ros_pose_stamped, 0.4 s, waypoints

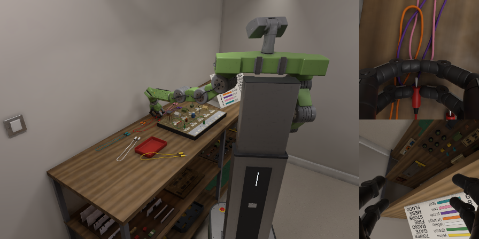R 497 -120 123, 56 10 -82, -17 99 0, 90, tips 18 -53 147, 18 53 147, -18 53 146, -18 -53 147. L 503 660 7, 36 -14 -92, -37 -93 -1, 0, tips 18 6 132, 18 -5 132, -18 -14 129, -18 8 129. Base. Camera -1278 328 921, 88 8 -47, 9 -100 0
right_pose: {position: {x: 0.4967, y: -0.1198, z: 0.1231}, orientation: {x: -0.082, y: 0.951, z: 0.026, w: 0.299}}
right_gripper: {position: 0.0900}
right_thumb: {thumb_x: 0.0184, thumb_y: -0.0528, thumb_z: 0.1468}
right_index: {index_x: 0.0184, index_y: 0.0531, index_z: 0.1467}
right_middle: {middle_x: -0.0184, middle_y: 0.0530, middle_z: 0.1464}
right_ring: {ring_x: -0.0184, ring_y: -0.0531, ring_z: 0.1468}
left_pose: {position: {x: 0.5027, y: 0.6596, z: 0.0072}, orientation: {x: 0.962, y: -0.187, z: 0.195, w: 0.035}}
left_gripper: {position: 0.0000}
left_thumb: {thumb_x: 0.0184, thumb_y: 0.0058, thumb_z: 0.1318}
left_index: {index_x: 0.0184, index_y: -0.0047, index_z: 0.1321}
left_middle: {middle_x: -0.0184, middle_y: -0.0144, middle_z: 0.1288}
left_ring: {ring_x: -0.0184, ring_y: 0.0081, ring_z: 0.1292}
base: {forward: 0.0000, left: 0.0000, turn_left: 0.000}

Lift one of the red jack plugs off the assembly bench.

right_pose: {position: {x: 0.4969, y: -0.1197, z: 0.1232}, orientation: {x: -0.081, y: 0.951, z: 0.026, w: 0.299}}
right_thumb: {thumb_x: 0.0183, thumb_y: -0.0534, thumb_z: 0.1465}
right_index: {index_x: 0.0184, index_y: 0.0530, index_z: 0.1470}
right_middle: {middle_x: -0.0184, middle_y: 0.0533, middle_z: 0.1464}
right_ring: {ring_x: -0.0184, ring_y: -0.0533, ring_z: 0.1468}
left_pose: {position: {x: 0.5030, y: 0.6588, z: 0.0211}, orientation: {x: 0.962, y: -0.187, z: 0.196, w: 0.036}}
left_thumb: {thumb_x: 0.0184, thumb_y: -0.0046, thumb_z: 0.1251}
left_index: {index_x: 0.0184, index_y: 0.0108, index_z: 0.1215}
left_middle: {middle_x: -0.0184, middle_y: -0.0045, middle_z: 0.1242}
left_ring: {ring_x: -0.0184, ring_y: -0.0016, ring_z: 0.1238}
